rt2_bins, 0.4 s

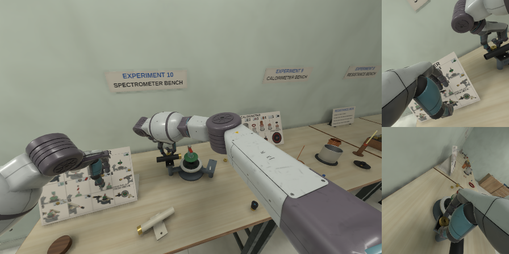R 802 36 1006, -2 0 -100, 10 -100 0, 15, tips 22 33 153, 24 84 155, 9 54 95. L 563 297 1117, 0 -1 -100, -96 -26 0, 52, tips 21 -22 153, 33 -94 154, 9 -95 154. Base. Head -9 29. Camera 144 -14 1556, 87 -13 -48, -15 -99 0

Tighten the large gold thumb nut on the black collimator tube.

0 128 128 128 128 128 128 255 117 138 128 139 119 127 128 128 128 128 128 128 128 128 128 143 128 128 128 128 128 128 128 128 128 128 128 128 128 128
